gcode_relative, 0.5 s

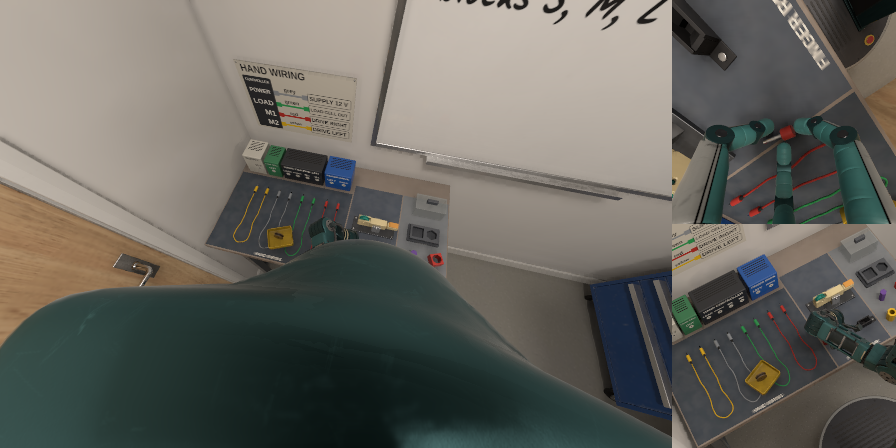R 363 52 38, 3 -1 -100, -33 94 -2, 28, tips 0 -22 152, 19 11 153, -19 11 153. Camera 88 15 883, 41 10 -91, 25 -97 0

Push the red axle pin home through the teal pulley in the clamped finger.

G91 G1 X-8.4 Y14.1 Z-1.4 A0.1 B-0.2 C-2.4 S28.1
